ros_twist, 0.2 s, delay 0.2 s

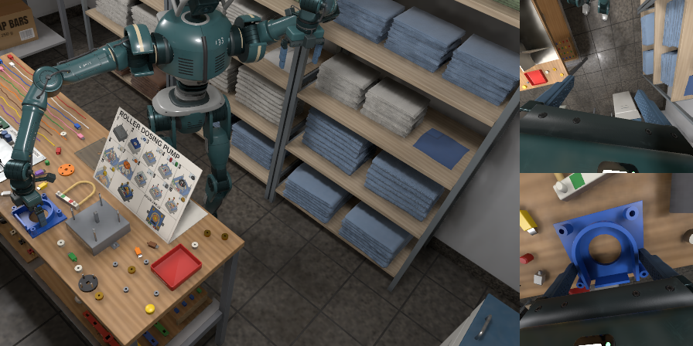R 365 -661 894, 0 0 -100, 91 42 0, 110. L 397 232 1390, 0 0 -100, 0 100 0, 110. Base. Camera 1496 -473 2206, -60 35 -72, 38 92 12

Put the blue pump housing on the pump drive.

right_twist: {linear: {x: 0.000, y: 0.001, z: -0.002}, angular: {x: 0.00, y: 0.00, z: 0.00}}
right_gripper: {position: 0.110}
left_twist: {linear: {x: 0.000, y: 0.000, z: 0.000}, angular: {x: 0.00, y: 0.00, z: 0.00}}
left_gripper: {position: 0.110}
cmd_vel: {linear: {x: 0.000, y: 0.000}, angular: {z: 0.00}}
